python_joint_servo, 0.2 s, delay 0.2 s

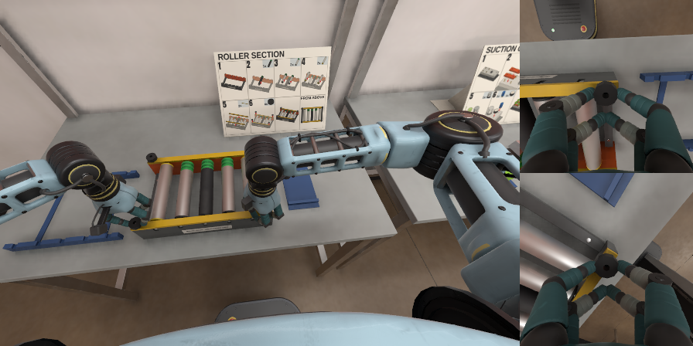R joints 80 28 -97 115 77 -83 -125, 361 -37 98, 0 0 -100, -83 -55 0, 23, tips 18 -19 130, 19 20 131, -19 6 126, -19 -5 126. L joints 68 74 -84 122 -103 80 135, 388 291 97, 0 0 -100, 5 100 0, 24, tips 18 19 130, 19 -21 130, -19 -5 126, -19 5 126. Torso joints 772. Base. Camera 126 -5 612, 58 -7 -81, -11 -99 0
right.servo_j([1.395, 0.489, -1.696, 2.004, 1.337, -1.444, -2.190])
right.gripper.move(0.023)
right.move_thumb(0.018, -0.019, 0.130)
right.move_index(0.019, 0.020, 0.131)
right.move_middle(-0.019, 0.006, 0.126)
right.move_ring(-0.019, -0.005, 0.126)
left.servo_j([1.186, 1.299, -1.461, 2.122, -1.800, 1.402, 2.361])
left.gripper.move(0.024)
left.move_thumb(0.018, 0.019, 0.130)
left.move_index(0.019, -0.021, 0.130)
left.move_middle(-0.019, -0.005, 0.126)
left.move_ring(-0.019, 0.005, 0.126)
torso.move(0.772)
base.move(0.000, 0.000, 0.000)

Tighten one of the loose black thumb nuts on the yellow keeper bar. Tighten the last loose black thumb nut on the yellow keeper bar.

right.servo_j([1.330, 0.483, -1.619, 1.933, 1.312, -1.494, -1.137])
right.gripper.move(0.008)
right.move_thumb(0.018, 0.004, 0.120)
right.move_index(0.019, -0.013, 0.114)
right.move_middle(-0.019, -0.011, 0.116)
right.move_ring(-0.019, 0.012, 0.116)
left.servo_j([1.248, 1.283, -1.540, 2.175, -1.814, 1.398, 1.372])
left.gripper.move(0.009)
left.move_thumb(0.018, -0.004, 0.119)
left.move_index(0.019, 0.015, 0.112)
left.move_middle(-0.019, 0.013, 0.114)
left.move_ring(-0.019, -0.013, 0.115)
